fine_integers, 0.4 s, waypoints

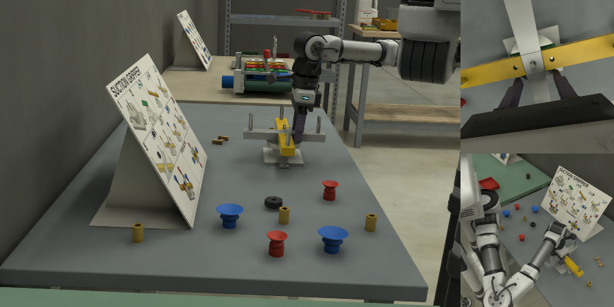R 531 -138 71, 7 2 -100, 34 -94 1, 59. Base. Camera 216 1177 452, 34 -89 -31, -93 -36 3
53085,-13773,7079,-30885,-5341,-1144,5876,0,0,0

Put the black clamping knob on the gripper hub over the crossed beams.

53653,-12478,11079,-30843,-5374,-1186,5876,-17,29,0
